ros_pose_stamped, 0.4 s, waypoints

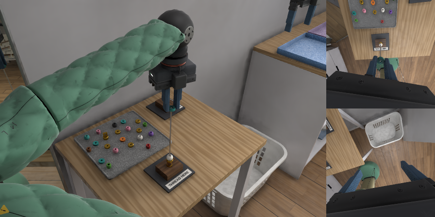R 594 -441 363, 0 0 -100, 0 -100 0, 110. L 577 141 269, 0 1 -100, -20 -98 -1, 20. Base. Camera 106 528 712, 64 -49 -60, -60 -80 1
right_pose: {position: {x: 0.5943, y: -0.4405, z: 0.3630}, orientation: {x: -1.000, y: 0.001, z: 0.001, w: 0.001}}
right_gripper: {position: 0.1100}
left_pose: {position: {x: 0.5771, y: 0.1413, z: 0.2695}, orientation: {x: -0.995, y: 0.101, z: 0.002, w: 0.003}}
left_gripper: {position: 0.0200}
base: {forward: 0.0000, left: 0.0000, turn_left: 0.000}

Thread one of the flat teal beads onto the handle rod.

right_pose: {position: {x: 0.5945, y: -0.4407, z: 0.3629}, orientation: {x: -1.000, y: 0.001, z: 0.001, w: 0.001}}
left_pose: {position: {x: 0.5775, y: 0.1418, z: 0.2634}, orientation: {x: -0.995, y: 0.101, z: 0.001, w: 0.003}}
left_gripper: {position: 0.0173}
